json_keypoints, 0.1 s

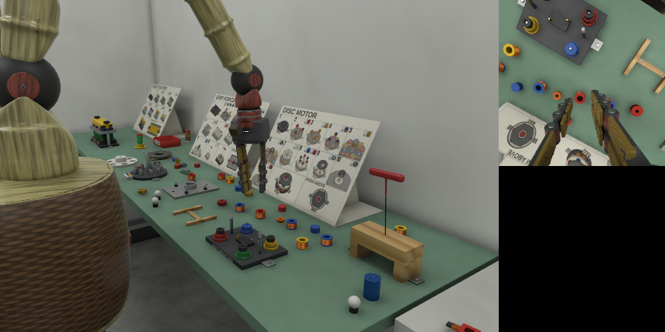R 538 -13 102, 4 -4 -100, -65 76 -6, 33. Base. Camera 98 -934 449, 40 87 -28, 91 -42 -1
{"arm": {"points": [533.3, -8.0, 221.3, 555.1, -33.7, 103.1, 520.7, 6.9, 100.0]}, "base": [0.0, 0.0, 0.000]}

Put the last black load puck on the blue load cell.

{"arm": {"points": [539.9, 48.4, 222.6, 567.1, 27.0, 104.7, 526.2, 61.0, 101.1]}}
